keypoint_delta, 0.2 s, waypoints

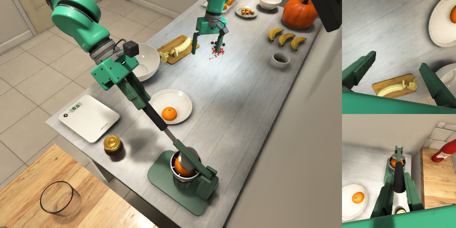R -56 414 319, 57 70 -42, -30 -30 -91, 23. L 167 591 773, -5 100 -8, -97 -7 -25, 104. Base. Camera 1564, 2 82 58, 100 -2 0

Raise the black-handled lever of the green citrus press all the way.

R530458467510494515516502520 L501500499 B500500500
